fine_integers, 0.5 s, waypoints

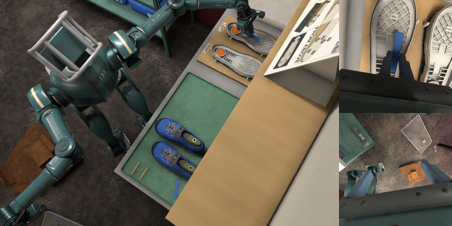R 429 -497 236, 0 0 -100, 0 -100 0, 110. L 257 799 96, 34 10 -94, 30 -95 1, 17. Base. Camera 864 58 1515, -34 10 -93, 58 80 -12
42922,-49677,23634,-31415,-18,-21,11000,25676,79857,9636,-30059,-4688,-5518,1700,0,0,0

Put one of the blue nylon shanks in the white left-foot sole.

42935,-49687,23621,-31417,-13,-14,11000,24883,81084,7994,-29834,-5258,-5389,0,-9,5,0
